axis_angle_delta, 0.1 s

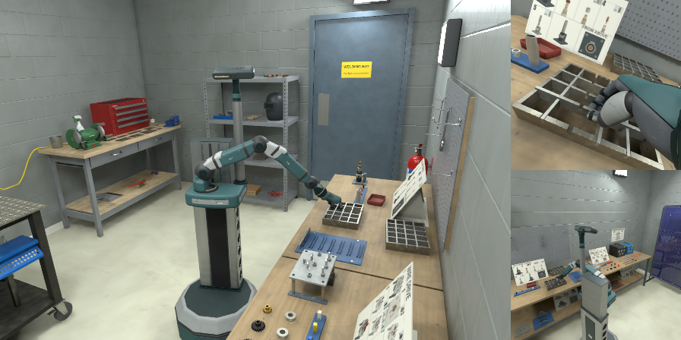R -78 727 43, -35 16 -92, 30 95 5, 1, tips 15 39 123, 20 55 124, 4 56 124. Base. Camera 1766 616 900, -93 -18 -32, -18 98 -3

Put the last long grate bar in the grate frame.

position: 0.0 -0.1 -0.4; rotation: -0.85 -0.45 0.28 1.7; gripper: 0.0; thumb: 0.2 1.5 -0.6; index: 0.0 -1.1 -0.5; middle: 0.0 -0.5 -0.2
base: 0.0 0.0 0.0
